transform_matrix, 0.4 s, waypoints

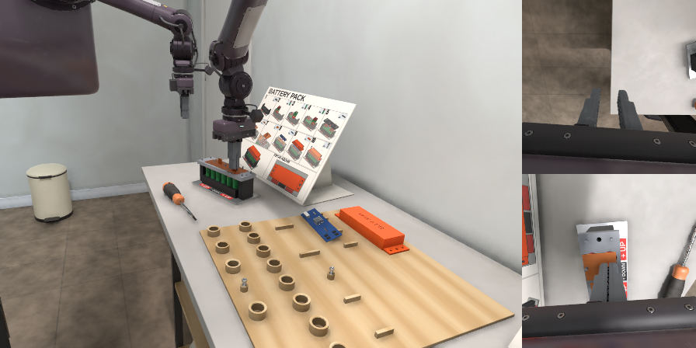R 489 2 96, 0 0 -100, -100 -6 0, 0. L 540 340 171, 0 0 -100, -37 -93 0, 23. Base. Camera -64 -695 389, 64 69 -34, 74 -67 5
right matrix: 0.062 -0.998 0.002 0.489 -0.998 -0.062 -0.004 0.002 0.004 -0.002 -1.000 0.096; gripper: 0.000
left matrix: 0.928 -0.372 -0.002 0.540 -0.372 -0.928 -0.003 0.340 -0.001 0.004 -1.000 0.171; gripper: 0.023
base: 0.000 0.000 0.000

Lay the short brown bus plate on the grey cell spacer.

right matrix: 0.063 -0.998 0.000 0.489 -0.998 -0.063 -0.005 0.002 0.005 0.000 -1.000 0.096; gripper: 0.014
left matrix: 0.928 -0.372 -0.002 0.540 -0.372 -0.928 -0.002 0.341 -0.001 0.003 -1.000 0.171
